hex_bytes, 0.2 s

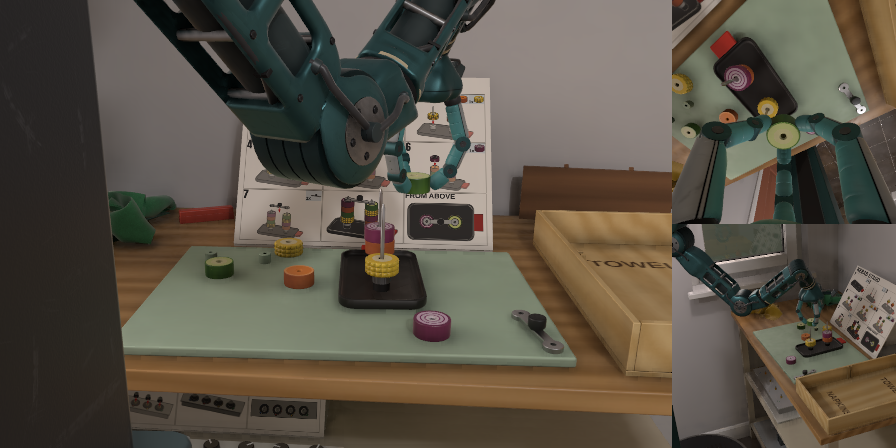R 97 162 751, 0 100 0, 40 0 -92, 34, tips 0 -26 152, 21 12 152, -22 13 152. Camera 331, 0 28 96, 100 0 0

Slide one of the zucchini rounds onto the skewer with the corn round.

736764803800800800DEA800800800800800800800800800
